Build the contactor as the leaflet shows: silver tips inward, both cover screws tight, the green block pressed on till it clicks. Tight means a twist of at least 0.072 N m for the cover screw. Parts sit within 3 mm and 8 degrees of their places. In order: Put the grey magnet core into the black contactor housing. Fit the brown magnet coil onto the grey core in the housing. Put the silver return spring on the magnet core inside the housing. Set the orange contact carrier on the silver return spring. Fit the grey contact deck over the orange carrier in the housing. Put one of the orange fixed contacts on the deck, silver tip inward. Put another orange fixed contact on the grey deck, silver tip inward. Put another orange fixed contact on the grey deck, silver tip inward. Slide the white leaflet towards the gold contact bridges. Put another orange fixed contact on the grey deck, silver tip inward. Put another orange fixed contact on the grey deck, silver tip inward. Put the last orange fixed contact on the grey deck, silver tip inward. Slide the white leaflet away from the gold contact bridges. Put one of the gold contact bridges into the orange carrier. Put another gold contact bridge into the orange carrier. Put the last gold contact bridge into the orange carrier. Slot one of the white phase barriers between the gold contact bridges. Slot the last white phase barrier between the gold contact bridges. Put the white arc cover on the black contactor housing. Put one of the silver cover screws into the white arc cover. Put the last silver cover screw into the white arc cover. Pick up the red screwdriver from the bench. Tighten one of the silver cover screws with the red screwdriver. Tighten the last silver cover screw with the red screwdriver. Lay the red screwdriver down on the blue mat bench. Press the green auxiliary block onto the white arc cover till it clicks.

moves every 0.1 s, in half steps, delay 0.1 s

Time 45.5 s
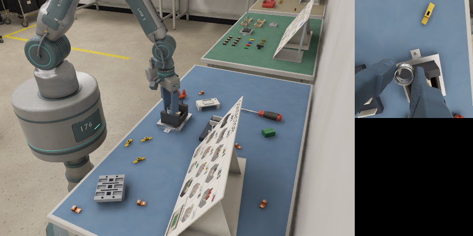C535 R487657490501600502444499583030e435513497

R509476580502430501500
R506516561501448502500
R503556539503468501500
R501572518502486499500
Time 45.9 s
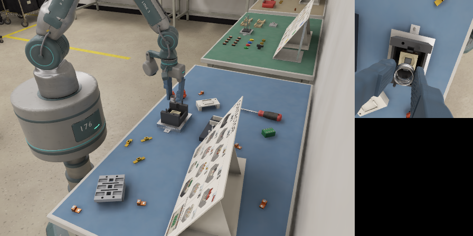C535 R490656507499600503412498547030e434512505

R498560505
R496532500
hold
hold
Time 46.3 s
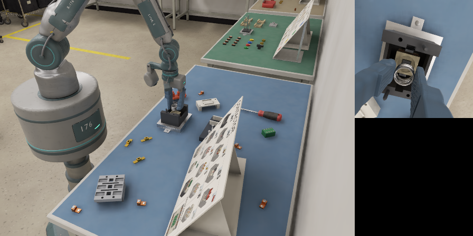C535 R490666508499600503410498543030e443519506

hold
R497498499
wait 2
R496498497
hold
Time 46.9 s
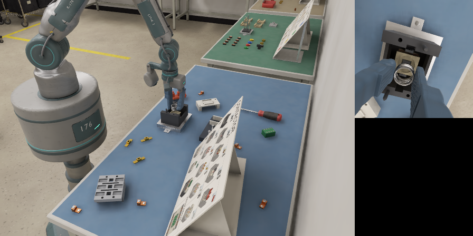C535 R490666508499600503410498543030e443519506

hold
hold
R496510497500498500500
R497522493499498503500
R497518493
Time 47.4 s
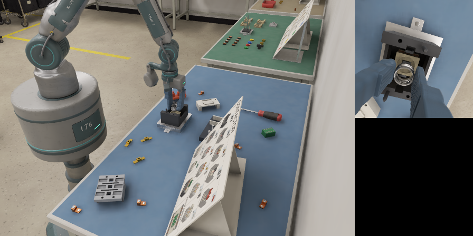C535 R490667508499600503410498543030e444519506

hold
R496498500
hold
hold
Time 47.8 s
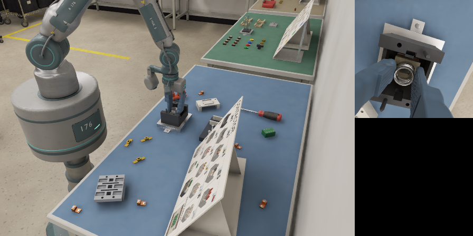C535 R489670507498600503410497543030e446521506

hold
R497502499499500498500
R497506499
R498508501
R498504501
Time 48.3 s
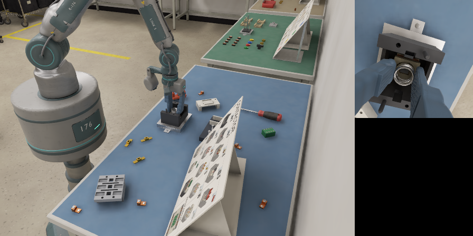C535 R489671507499600502410498543030e446522506

hold
R497498499
hold
R497498499
R497498499500500500514
R497498499500500500505
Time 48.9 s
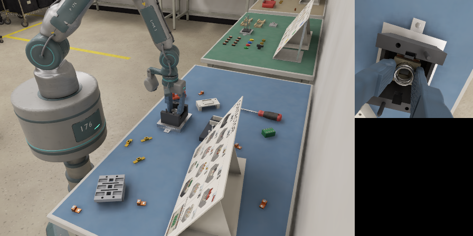C535 R490672507499600502410498543030e447522506

hold
hold
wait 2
R496494500
R496490500
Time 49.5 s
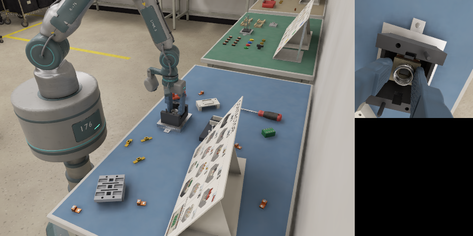C535 R490672507499600502410498543035e447522506

R496480500
R496470500
R497456499
R498448501
